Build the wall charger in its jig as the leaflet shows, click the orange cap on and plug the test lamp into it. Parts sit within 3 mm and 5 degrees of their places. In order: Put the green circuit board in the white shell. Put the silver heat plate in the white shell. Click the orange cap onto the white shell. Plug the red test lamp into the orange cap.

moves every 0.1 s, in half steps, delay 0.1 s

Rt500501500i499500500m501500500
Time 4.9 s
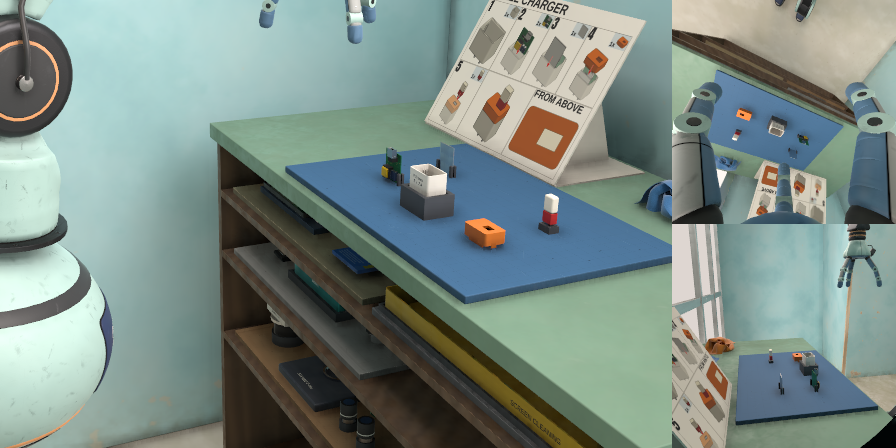C521 R501557577500600500463500593142t500418647i571541647m429541647e440468521

R500502500t500503501i497498501m503498501
R502504501500502500500t500509503i489493504m511493504
R505506504500506500500t500502501i497498501m503498501
R508508508500508500500t500510503i486492504m514492504
R510510508500512500500t500500498i501501498m499501498
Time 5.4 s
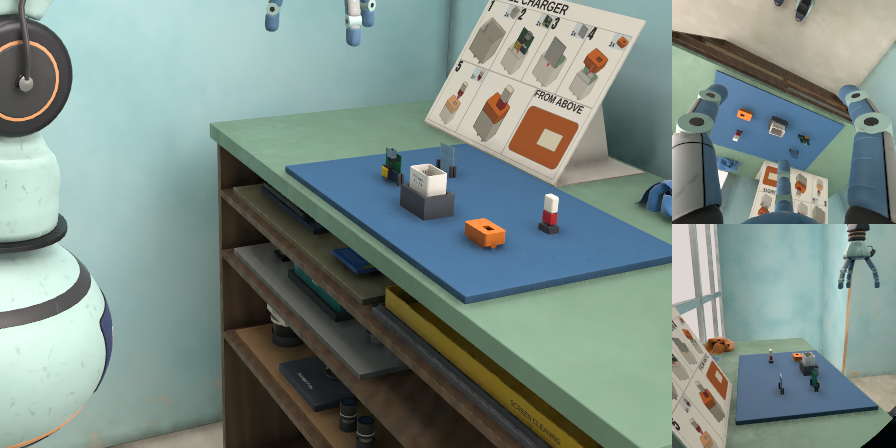C521 R501558578500600500466500594134t500424649i564537649m436537649e441469522

R511512509500514500500i502501497m498501497
R515516511500516500500t500498497i505503496m495503496
R518522509500518500500t500503499i501501498m499501498
R519526512500522500500t500505499i497499499m503499499
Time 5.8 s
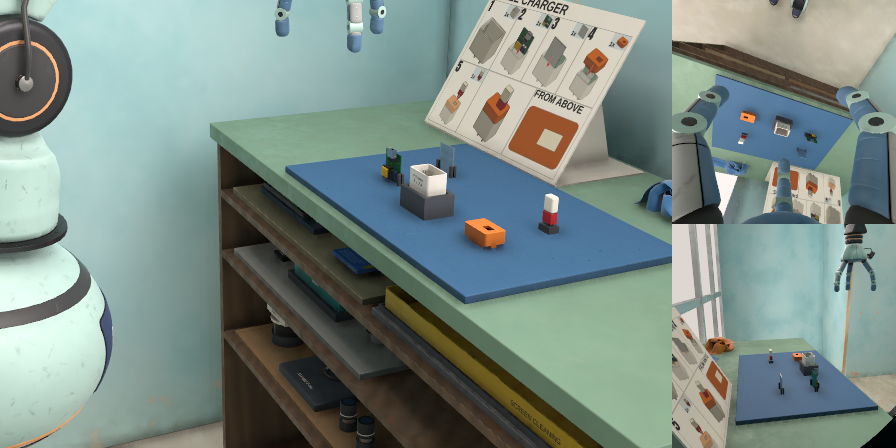C521 R504561580500600500477500597132t500425647i564537647m436537647e445470525

R519524517500524500500t500506501i493496502m507496502
R522526520501524498500t500513502i483490503m517490503
R524530521501526498500t500502501i495497501m505497501
R526532521500528500500t500508501i488493501m512493501
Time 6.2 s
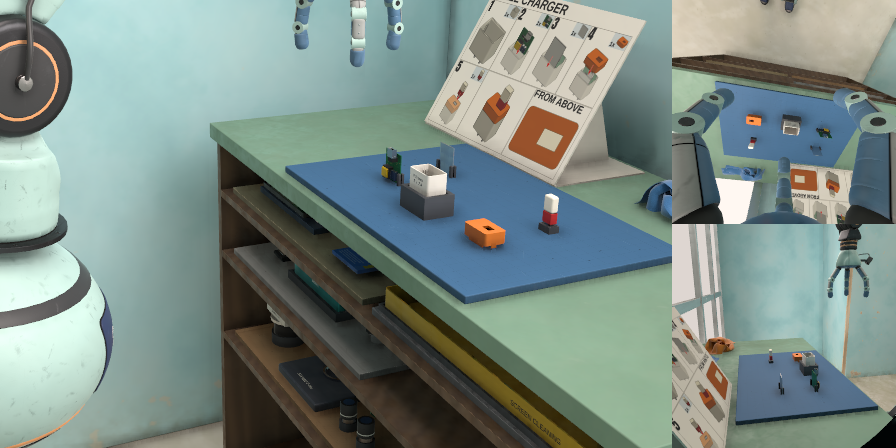C521 R509567584500600500495500600110t500436648i554531649m446531649e450473530

R526532521500530500500t500497499i503502498m497502498
R527532520501530498500t500499498i502501498m498501498
R528530520501530498500t500499498
R528530520500532500500t500509499i490494499m510494499
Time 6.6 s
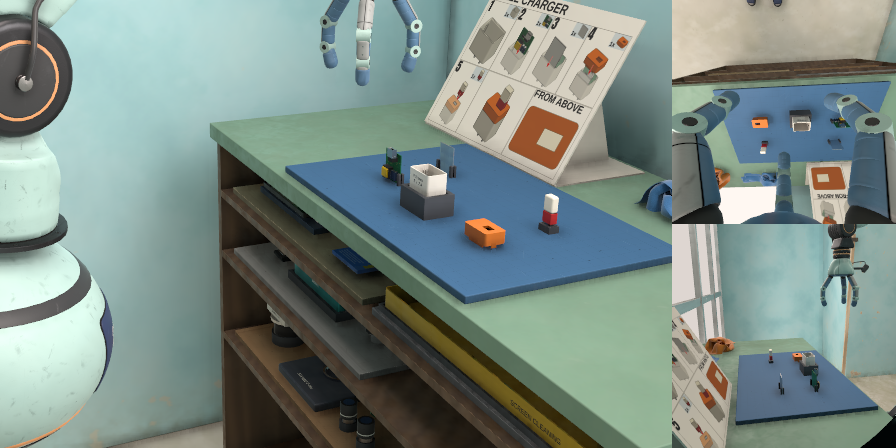C521 R515574588500600500518500598109t500435647i553531647m447531647e457478536

R526532521502532501500t500503500i500500499m500500499
R526534521503532499500t500511500i490494500m510494500
R526536521501532498500t500499500i499500500m501500500
R527536520500532500500t500506500i490494499m510494499
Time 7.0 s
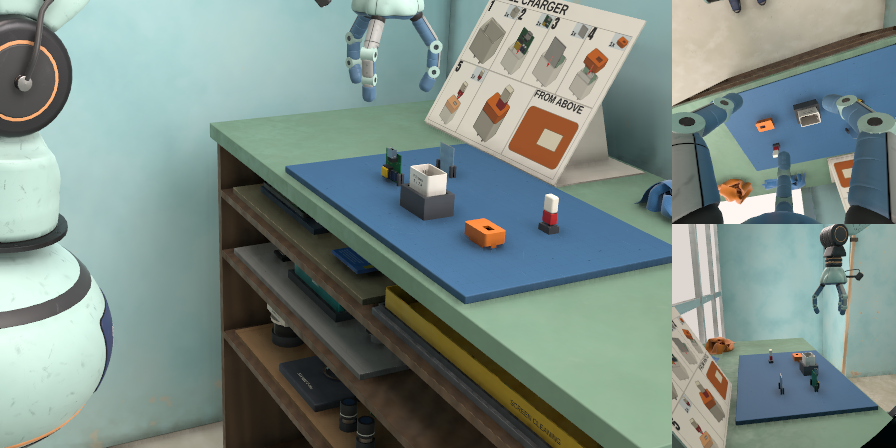C521 R521581593500600500542500591094t500443647i547527647m453527647e463484541

R528534520500532500500t500501500i501500500m499500500
R528534520501532498500t500504500i501500500m499500500
R524532521501530498500t500499500i501500500m499500500
R522530520500528500500t500504500
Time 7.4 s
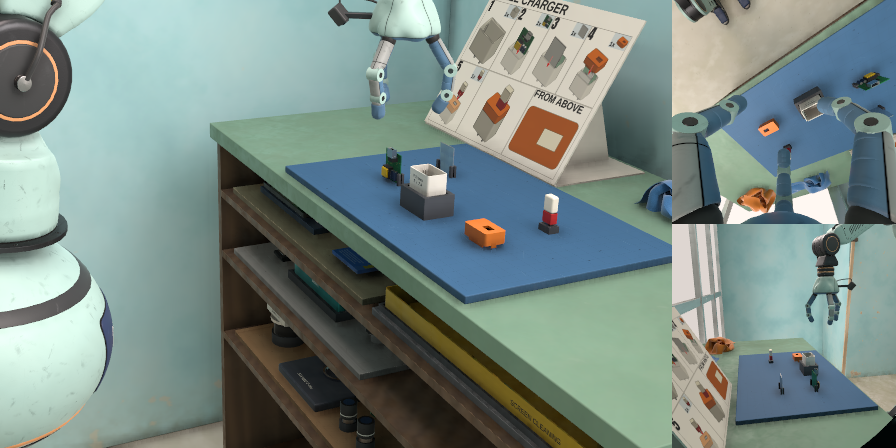C521 R527589598500600500563500578089t500446647i545526647m455526647e469491546

R521528522500528500500t500505500i492495499m508495499
R522526520501526498500i497499500m503499500
R522526515501526498500i496498500m504498500
R521522513500524500500t500511499i488494499m512493499
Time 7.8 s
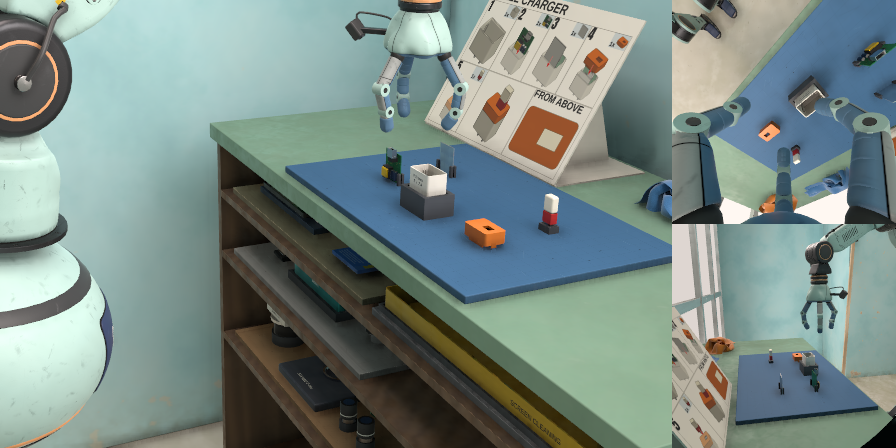C521 R532595602500600500578500563079t500450647i540523646m460523646e473497550

R518520514500522500500t500505500i498499500m502499500
R518520514501518498500t500505500i499499500m501499500
R516518513501516498500i501500501m499501501
R513514512502514501500t500502500i496498500m504498500
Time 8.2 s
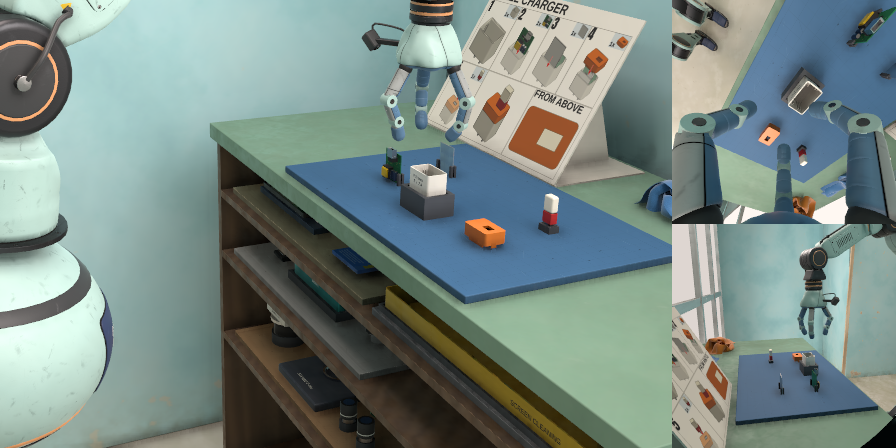C521 R536600605500600499587500549069t500457647i536521646m464521646e477503553

R509512510502512501500t500507499i489494498m511494498
R508508506501508498500t500503500i497499500m503498500
R505504504501506498500t500511498i488493497m512493497
R502502501t500500501i503502501m497502501
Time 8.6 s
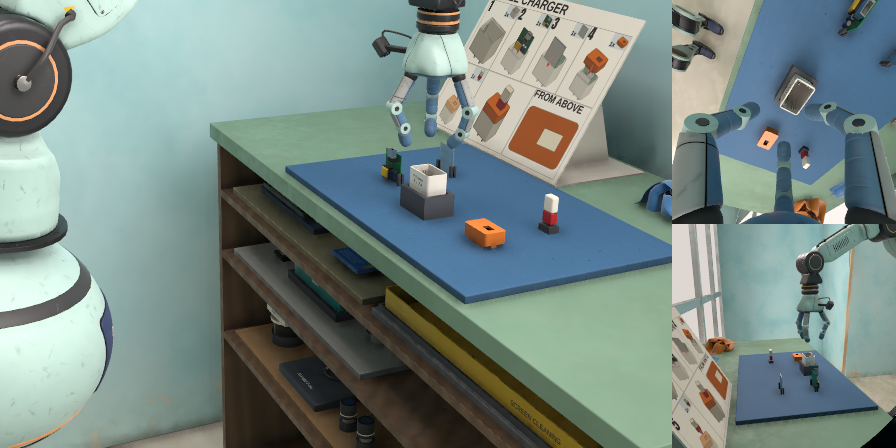C521 R538602607500600500591500542056t500462646i530517646m470517646e478505554

R500502500
Rt500496501
hold
Rt500501500
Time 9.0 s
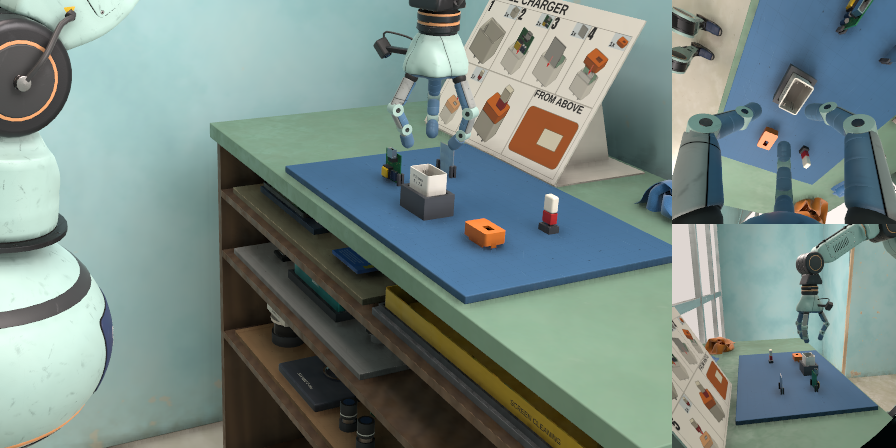C521 R538602607500600500591500541059t500462647i532519646m468519646e478505554

R499500502
R500502506i500499500m501500500
R497504512t500503499i497498499m503498499
R492508518t500506498i492495498m508495498
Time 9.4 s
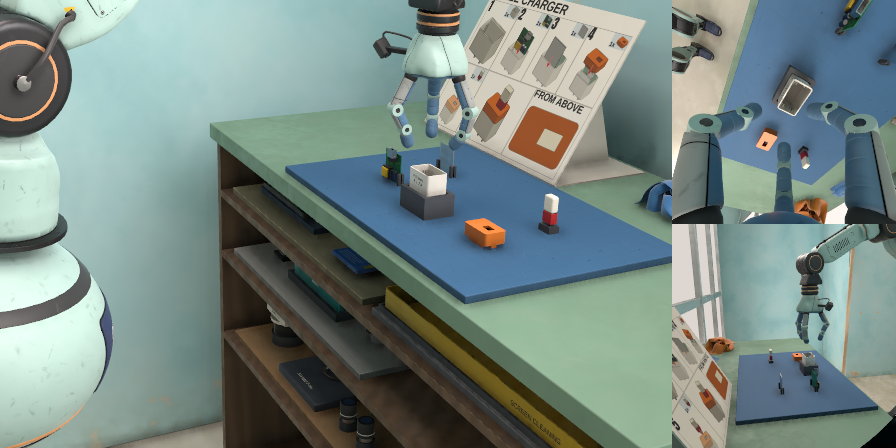C521 R538603608500600500591500541057t500464647i532518646m469518646e478506555

R489510526t500503500i497498500m503498500
R491510533t500507498i492496498m508495498
R490512539t500501501i499500501m501500501
R487516542t500499501i501501501m499501501
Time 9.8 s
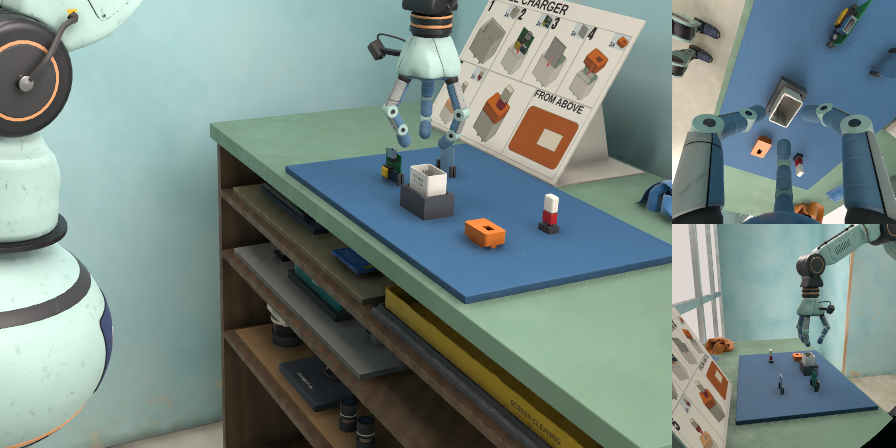C521 R536605615500600500591500541042t500470645i525514645m475514645e478510559

R485514548500502500500
R485514552t500500501i501501501m498501501
R485514552t500501500
R487514549m500499500
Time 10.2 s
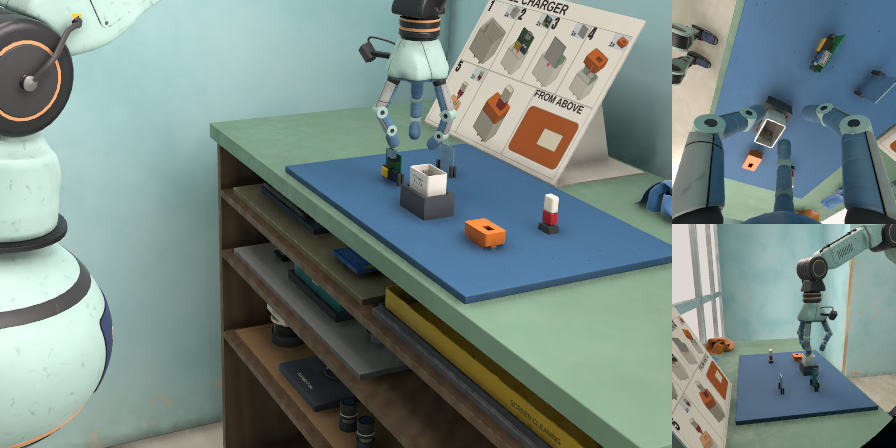C521 R532608627500600500591500540048t500468647i527516647m473516647e477517566

R487514547t500503499i497498499m504498499
R489514547t500506498i493495497m508495497
R491514544t500503499i497498499m503498499
R490514539t500507498i492495497m508496497
